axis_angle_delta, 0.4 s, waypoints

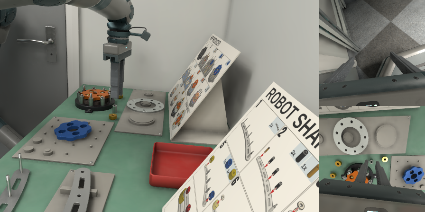R 569 37 921, 0 0 -100, -17 -98 0, 26. L 287 191 298, 44 -10 -89, -20 -98 1, 128. Camera 728 -851 1218, -2 94 -35, 100 5 8

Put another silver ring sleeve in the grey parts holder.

right position: -13.8 4.9 1.6; rotation: 0.00 0.01 1.00 17.8
left position: 0.0 0.0 0.0
